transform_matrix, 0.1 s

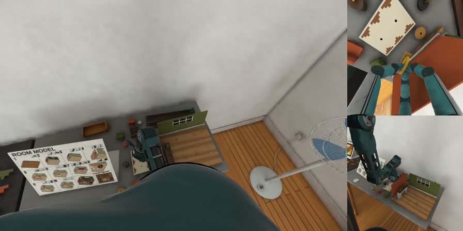R 326 202 124, 17 -16 -97, 69 -69 23, 2, tips 0 -14 153, 6 4 152, -6 4 151. Base. Camera 99 17 922, 54 13 -83, 24 -97 0
matrix: 0.705 0.689 0.168 0.326 0.709 -0.687 -0.157 0.202 0.007 0.230 -0.973 0.124; gripper: 0.002; thumb: 0.000 -0.014 0.153; index: 0.006 0.004 0.152; middle: -0.006 0.004 0.151
base: 0.000 0.000 0.000

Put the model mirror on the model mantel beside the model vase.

matrix: 0.544 0.764 0.347 0.335 0.828 -0.555 -0.077 0.211 0.134 0.329 -0.935 0.161; gripper: 0.000; thumb: 0.000 0.000 0.146; index: -0.007 -0.004 0.143; middle: 0.006 -0.004 0.142
